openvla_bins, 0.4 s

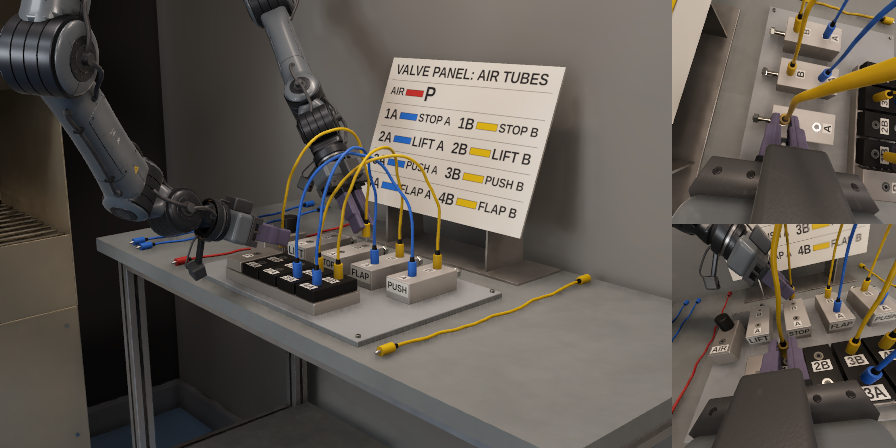R -99 20 1433, 73 18 66, 63 19 -75, 13. L 48 0 1528, 39 89 -25, -77 17 -61, 13. Base. Camera 472, -1 -97 -25

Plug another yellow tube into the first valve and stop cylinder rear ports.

128 138 131 126 128 130 1 128 137 131 128 128 128 0 128 128 128
